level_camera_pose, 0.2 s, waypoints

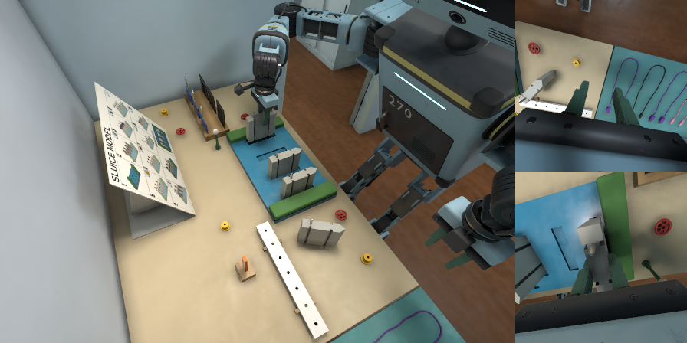R 28 643 732, -1 100 -1, -43 0 90, 26. L 380 525 202, 1 100 0, 44 0 -90, 41. Base. Camera 757, 1 79 61, 100 -1 0
R507661433499600499457500590026 L595631301501600500544500410041 B500500500

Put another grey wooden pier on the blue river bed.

R507662433499600499456500590000 L595631300
